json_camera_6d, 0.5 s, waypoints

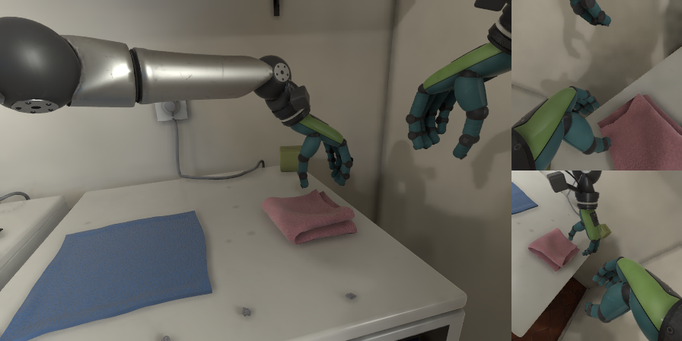R 266 -38 401, 5 94 33, -37 -29 88, 42, tips 15 18 124, 21 76 125, 4 75 125, -13 76 122, -27 78 109. L 134 18 555, 2 94 34, -98 8 -18, 60, tips 15 -9 124, 21 -84 125, 4 -84 125, -12 -85 122, -27 -87 109. Camera 269, -6 -94 -33
{"right": {"position": [0.266, -0.038, 0.401], "rotation": [-0.928, 0.170, -0.332, -0.369, -0.292, 0.882], "gripper": 0.042, "thumb": [0.015, 0.018, 0.124], "index": [0.021, 0.076, 0.125], "middle": [0.004, 0.075, 0.125], "ring": [-0.013, 0.076, 0.122], "little": [-0.027, 0.078, 0.109]}, "left": {"position": [0.134, 0.018, 0.555], "rotation": [0.202, 0.326, -0.924, -0.979, 0.084, -0.184], "gripper": 0.060, "thumb": [0.015, -0.009, 0.124], "index": [0.021, -0.084, 0.125], "middle": [0.004, -0.084, 0.125], "ring": [-0.012, -0.085, 0.122], "little": [-0.027, -0.087, 0.109]}}

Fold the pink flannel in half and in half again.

{"right": {"position": [0.266, -0.038, 0.401], "rotation": [-0.928, 0.170, -0.332, -0.369, -0.293, 0.882], "gripper": 0.042, "thumb": [0.015, 0.018, 0.124], "index": [0.021, 0.076, 0.125], "middle": [0.004, 0.075, 0.125], "ring": [-0.013, 0.076, 0.122], "little": [-0.028, 0.077, 0.109]}, "left": {"position": [0.139, 0.047, 0.544], "rotation": [0.235, 0.331, -0.914, -0.960, -0.071, -0.272], "gripper": 0.060, "thumb": [0.015, -0.009, 0.124], "index": [0.021, -0.084, 0.125], "middle": [0.004, -0.085, 0.125], "ring": [-0.012, -0.085, 0.122], "little": [-0.027, -0.087, 0.109]}}
